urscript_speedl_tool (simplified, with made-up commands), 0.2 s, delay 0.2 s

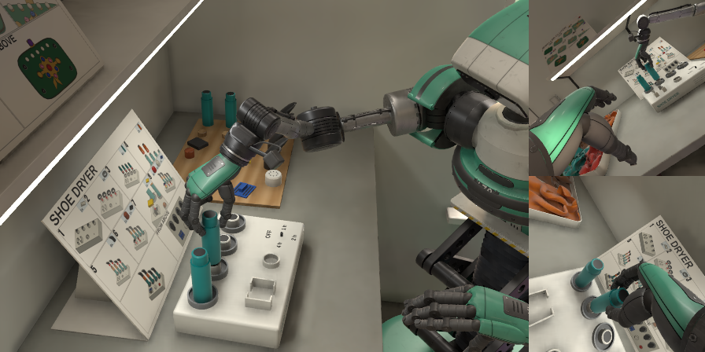R -97 633 814, -1 100 0, -90 -1 -44, 28, tips 15 25 124, 23 67 125, 5 68 125, -10 43 56, -22 42 51. L 259 614 542, -59 79 18, 75 62 -23, 96, tips 15 12 123, 21 -106 124, 4 -106 125, -13 -107 122, -28 -104 102. Base. Camera 806, 0 54 84, 100 -1 0

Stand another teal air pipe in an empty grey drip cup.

right: speedl(in_tool([0.004, -0.003, 0.017, 0.00, 0.00, 0.00]), a=5)
right: rq_move(222)
right: set_thumb([0.000, 0.000, 0.000])
right: set_index([0.000, 0.000, 0.000])
right: set_middle([0.000, 0.000, 0.000])
right: set_ring([0.000, 0.000, 0.000])
right: set_little([0.000, 0.000, 0.000])
left: speedl(in_tool([0.000, 0.000, 0.000, 0.00, 0.00, 0.00]), a=5)
left: rq_move(0)
left: set_thumb([0.000, 0.000, 0.000])
left: set_index([0.000, 0.000, 0.000])
left: set_middle([0.000, 0.000, 0.000])
left: set_ring([0.000, 0.000, 0.000])
left: set_little([0.000, 0.000, 0.000])
set_base([0.000, 0.000, 0.00])
